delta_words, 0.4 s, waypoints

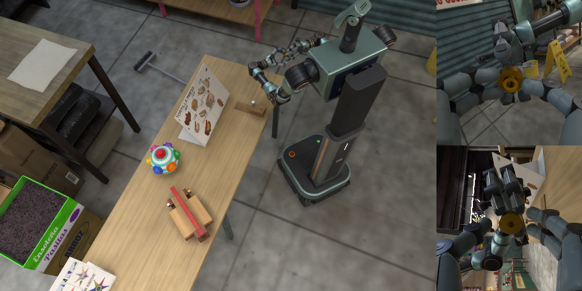R 258 1669 1493, -90 0 -43, -2 100 5, 42, tips 0 -30 145, 12 29 147, -12 29 147. L 252 1674 1492, 90 0 43, 40 34 -85, 20, tips 0 22 130, 12 -18 130, -12 -13 131. Base. Camera 1845, -10 88 46, 99 11 0

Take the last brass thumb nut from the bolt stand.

R near 1 tipaway 0 close 21t500512500i500488500m500488500 L right 0 close 15t500497499i500503499m500503499 B500500500
